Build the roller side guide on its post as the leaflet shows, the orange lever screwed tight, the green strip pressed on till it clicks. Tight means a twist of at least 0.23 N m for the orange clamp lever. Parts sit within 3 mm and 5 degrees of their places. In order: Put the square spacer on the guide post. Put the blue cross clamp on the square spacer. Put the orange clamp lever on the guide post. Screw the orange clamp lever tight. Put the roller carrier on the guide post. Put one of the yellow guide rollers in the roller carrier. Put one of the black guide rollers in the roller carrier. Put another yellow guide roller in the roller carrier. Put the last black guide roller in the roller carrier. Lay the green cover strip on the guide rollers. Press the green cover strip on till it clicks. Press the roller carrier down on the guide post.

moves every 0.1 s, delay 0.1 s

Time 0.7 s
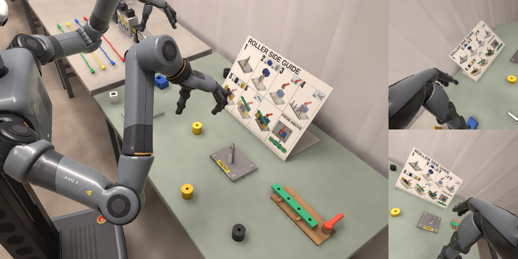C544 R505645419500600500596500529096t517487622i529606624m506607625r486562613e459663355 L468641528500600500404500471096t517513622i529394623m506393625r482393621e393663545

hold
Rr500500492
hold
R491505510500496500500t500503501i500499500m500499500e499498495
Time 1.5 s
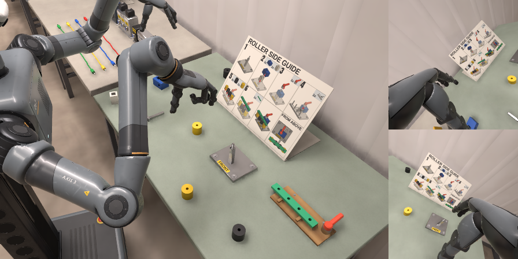C544 R497650429500600499591500541094t517493624i529603624m506604625r487540566e459661351 L468641528500600500404500471096t517513622i529394623m506393625r482393621e393663545

R465523538501484501500t500503501i500496501m500499500e502503507
R465523540501483501500t500511502i500493501m500495500r500500498e504510516
R464522541501483500500t500501500i500500499m500500499r500500501
R464521541501484500500t500507501i500501500m500496500r500500499
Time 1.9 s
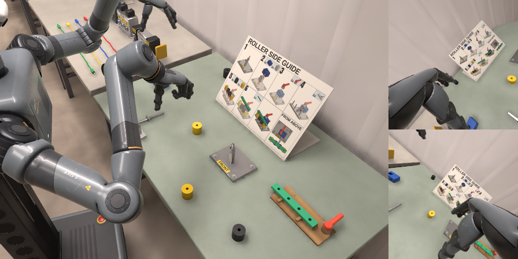C544 R481660446500600500579500562083t517498625i528595627m506600625r487540566e460660353 L468641528500600500404500471096t517513622i529394623m506393625r482393621e393663545

R465521539500484500500t500494498i501508498m500499500r500500501
R466521538500484500500t500498498i500504498m500496500
R466521538501484501500i500502498m500497499
R466522539501484501500t500501499i500501498m500496499
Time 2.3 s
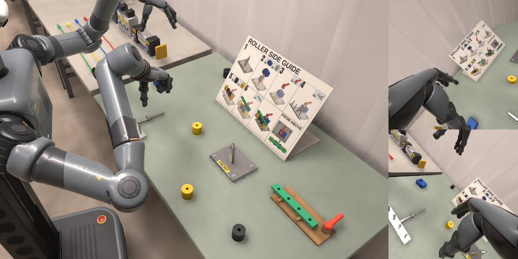C544 R466669463501600499561500579081t517499624i528596626m506597625r487540566e462664364 L468641528500600500404500471096t517513622i529394623m506393625r482393621e393663545

R467521539501484500500t500502500m500497500
R467520539500484500500t500503500i500496498m500497500
R467521539500484500500t500510500i500501500m500495500r500500499
R466522539501484500500t501520500i500495502m500490500r500500497
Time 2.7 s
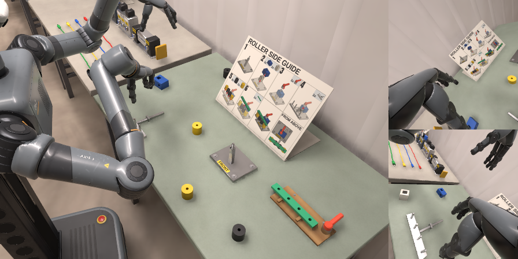C544 R452678480500600499541501591077t517501624i528595625m506593624r487540566e462667377 L468641528500600500404500471096t517513622i529394623m506393625r482393621e393663545

R465522538501484500500t500502500i500496500m500497500r500500501
R465522538501484500500t500496500i499493499m500499500
R465522538501484500500t499495500i500499499m500499500r500500502
R465522538501484500500i500503499
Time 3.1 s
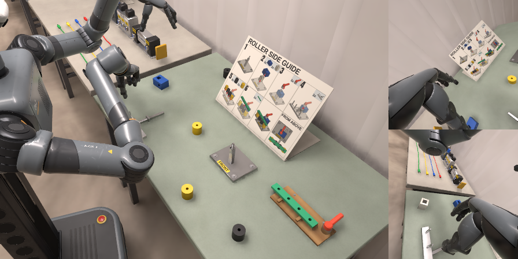C544 R437688497500600499517501599063t517509624i527589625m506587624r487540566e460670392 L468641528500600500404500471096t517513622i529394623m506393625r482393621e393663545

R466522539501484501500i500497500
R466523538501484501500t500503500m500497500
R467524536501483500500i500495500m500498500
R475524527501487500500i500496500
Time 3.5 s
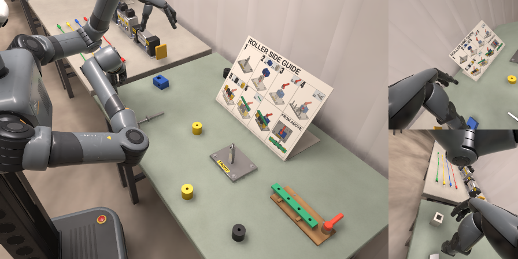C544 R421698514500600499493501600061t517509624i527587625m506585624r487540567e454670407 L468641528500600500404500471096t517513622i529394623m506393625r482393621e393663545

R487524516t500504500i500498500m500498500r500500499
R496518506t501512499i500495500m500493499r500500497
R499508501t500502500i500498500m500498500r500500499
Rt500496500i500499500m500502501r500500501
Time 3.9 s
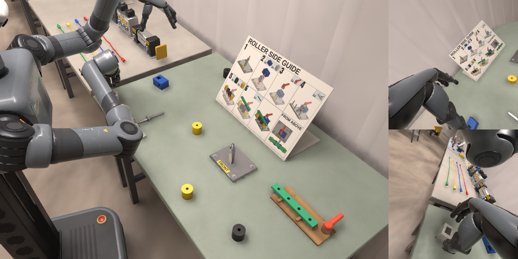C544 R414707522500600500481500598051t517515624i527583625m506581624r487540566e449672414 L468641529500600500404500471096t517513622i529394623m506393625r482393621e393663545

Ri500501500m500504501
hold
R501503500i500501500
R502509500500499500500t500501500i500499500m500499500
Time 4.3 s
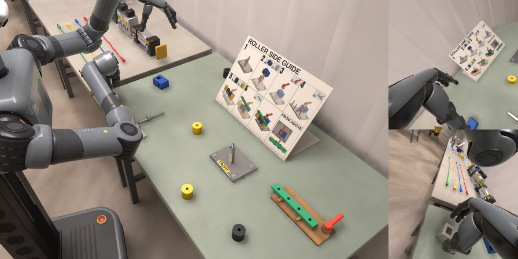C544 R414708522500600500481500598055t517511624i527582625m506583625r487540566e449673414 L468641529500600500404500471096t517513622i529394623m506393625r482393621e393663545

R503513501t500503500
R502514502500499500500t500508499i500496499m500496499r500500499
R500512501t500505500i500495500m500494500r500500501
R500508500500499500500t500508500i499491500m500490500r500500501
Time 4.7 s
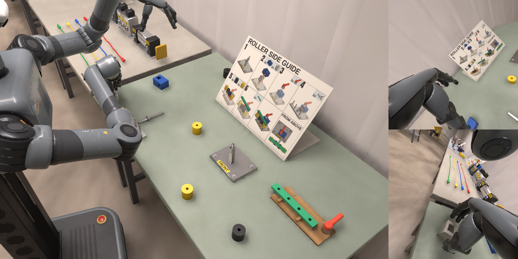C544 R415713522500600500480500598050t517514624i527581625m506581625r487540566e448674413 L468641528500600500404500471096t517513622i529394623m506393625r482393621e393663545

R500504500t500510500i499488500m500488500
Rt500510500i499489500m500489500
Rt500502500i500499500m500498500r500500499
Rt501507498i500498499m500497498r500500497
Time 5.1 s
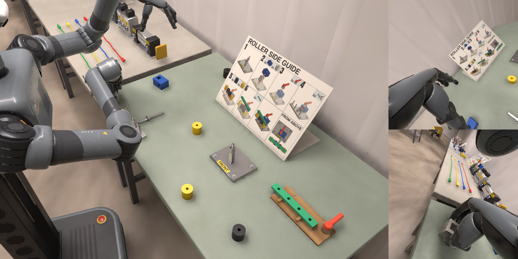C544 R415715522500600500479500598029t517524624i526569625m506569625r487540567e448675413 L468641528500600500404500471096t517513622i529394623m506393625r482393621e393663545

R500499500t501514496i500496498m500495497
R501497500i500494498m500494497r500500497
R501493500t501514497i499492499m500492498r500500497
R500489499t501513497r500500497
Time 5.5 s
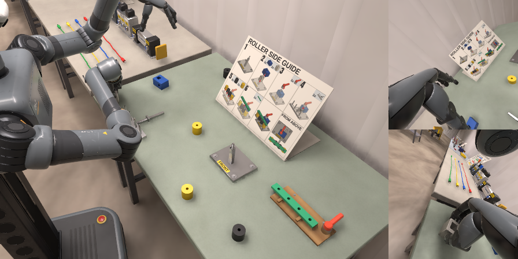C544 R415714522500600500479500598027t517526623i526570624m506569624r487540564e448675413 L468641528500600500404500471096t517513622i529394623m506393625r482393621e393663545

R500486499r500500497
R500485500r500500497
R500489500
R500494501r500501497
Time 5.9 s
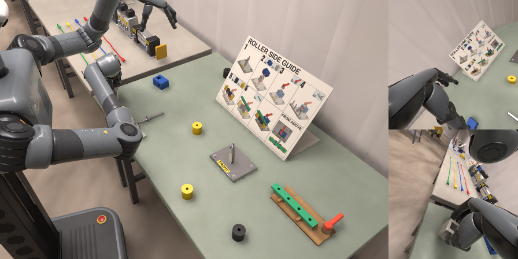C544 R415709522500600500479500598027t517525623i525569625m506569625r487540560e449673414 L468641528500600500404500471096t517513622i529394623m506393625r482393621e393663545

hold
R500500500
Rr500501499
R509495493500503500500
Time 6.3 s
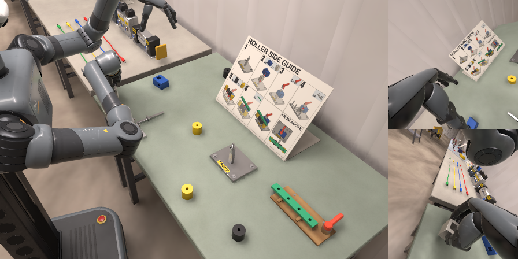C544 R415708522500600500479500598027t517525623i525569625m506569625r487541557e449672414 L468641528500600500404500471096t517513622i529394623m506393625r482393621e393663545

R522486483500507500500e513495482
R533482475500509500500
R538485471500511500500
R540490469500512501500
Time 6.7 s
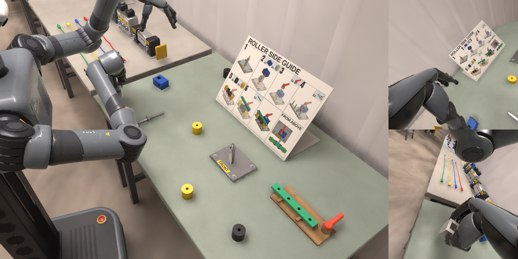C544 R423703516500600500488500599027t517525623i525569625m506569625r487542557e454671407 L468641529500600500404500471096t517513622i529394623m506393625r482393621e393663545

R541491469500512501500
R542491469500512500500
R541490469500512500500
R541490470499512500500
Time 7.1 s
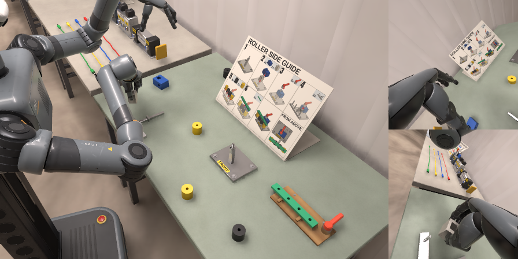C544 R441699503499600501506499600027t517525623i525569625m506569625r487542557e458672392 L468641529500600500404500471096t517513622i529394623m506393625r482393621e393663545

R542490470499512500500
R543489469500511500500
R543490468500511500500
R543490469500512500500
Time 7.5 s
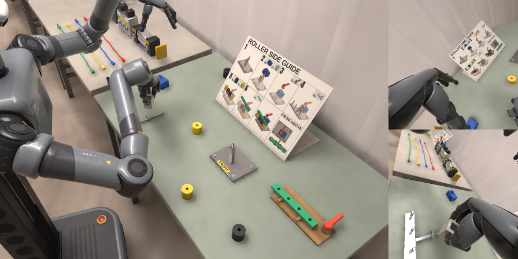C544 R459694489499600502523499597027t517525623i525569625m506569624r487542557e460671378 L468641529500600500404500471096t517513622i529394623m506393625r482393621e393663545

R542491470500512500500
R541491470499512500500
R541491469499512500500
R541491468500512500500e499490477
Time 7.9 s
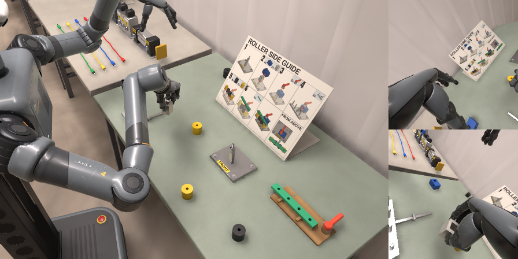C544 R478690476499600502540499591027t517525623i525569625m506569624r487542557e460668366 L468641528500600500404500471096t517513622i529394623m506393625r482393621e393663545

R541491469500512500500
R542490470500512500500
R542491470500512500500
R542490469500512500500
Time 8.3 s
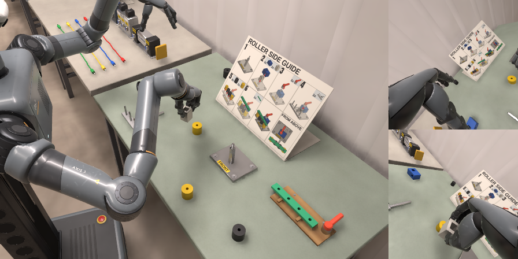C544 R496686462499600502556499583027t517525623i525569625m506568624r487542557e460665358 L468641528500600500404500471096t517513622i529394623m506393625r482393621e393663545

R541489469500512500500
R541489468500512500500
R542489468500512500500
R542491468500512500500
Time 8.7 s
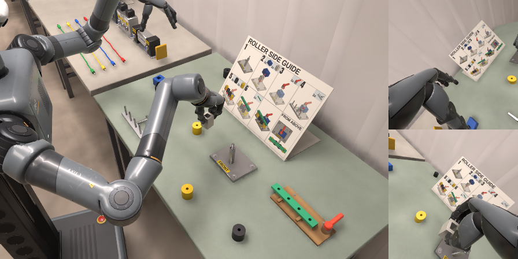C544 R514682449499600503570499571027t517525623i525569625m506568624r487542557e459661353 L468641528500600500404500471096t517513622i529394623m506393625r482393621e393663545

R542493468500512500500
R534502474500510500500
R521512484500506499500
R509516493
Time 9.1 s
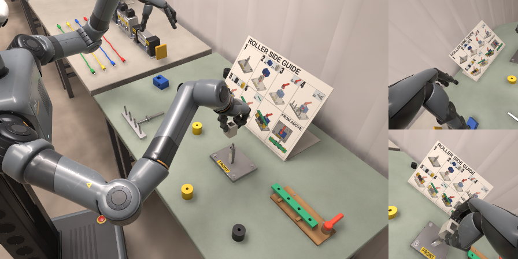C544 R531680436499600503581499558027t517525623i525569625m506568624r487542557e459659351 L468641528500600500404500471096t517513622i529394623m506393625r482393621e393663545

R502512498
R499506500
hold
hold
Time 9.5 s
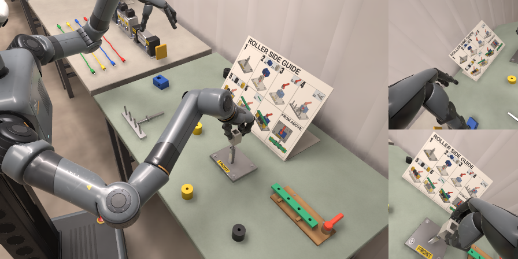C544 R534685434500600503582499557027t517525623i525569625m506568624r487542557e458661351 L468641528500600500404500471096t517513622i529394623m506393625r482393621e393663545

R500500500500501500500
R499504501e499499498
R498508502501500500500
R498508501
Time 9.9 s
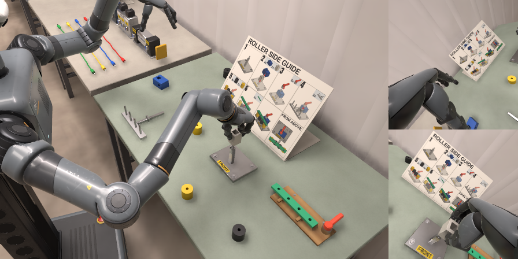C544 R534686434500600503583499556027t517525623i525569625m506568624r487542557e458661351 L468641528500600500404500471096t517513622i529394623m506393625r482393621e393663545

R499507500
R500506500
R500508500
R500516500
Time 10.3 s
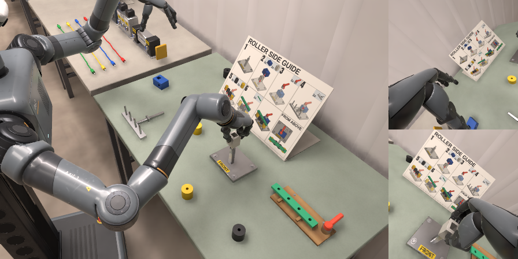C544 R533689434500600504583498556027t517525623i525569625m506568624r487542557e458662350 L468641528500600500404500471096t517513622i529394623m506393625r482393621e393663545

R500526500
R499532500
R499533500
R499532500
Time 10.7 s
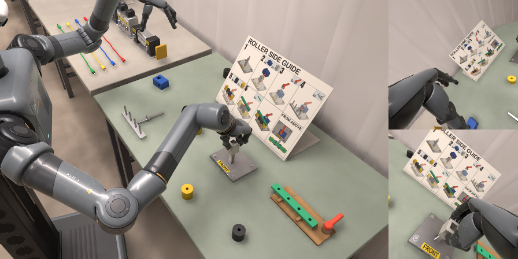C544 R533699434500600504583498556027t517525623i525569625m506568624r487542557e456666350 L468641528500600500404500471096t517513622i529394623m506393625r482393621e393663545

R499529500
R499520500
R500511500
R500505500
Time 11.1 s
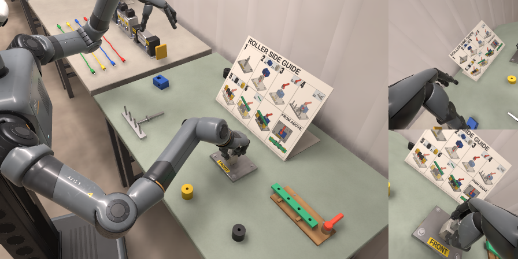C544 R533711434500600504583498556027t517525623i525569625m506568624r487542557e454671350 L468641528500600500404500471096t517513622i529394623m506393625r482393621e393663545

hold
L500500500
hold
Rt500510498i500495498m500495498
Rt500503499i500498499m500498499
R500502500t500499500i500501500m500501500
Rt500499500m500501500
